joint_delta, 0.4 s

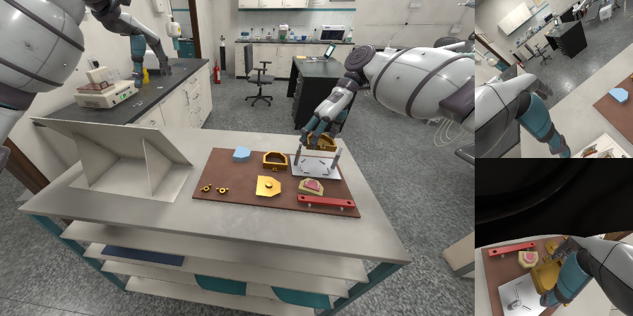R joints 121 24 -90 56 128 -100 -100, 821 -103 160, 0 0 -100, -72 69 0, 88, tips 22 2 154, 31 105 155, 3 115 155. L joints 96 61 -30 100 66 -98 23, 736 459 349, 0 0 -100, -100 0 0, 119, tips 21 14 152, 30 -130 154, 6 -130 154. Torso joints 423. Camera 223 24 507, 75 23 -63, 29 -96 0

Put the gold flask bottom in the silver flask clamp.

R456505483494481539464485t500538497i496481498m505482498 L501500500501500499501500
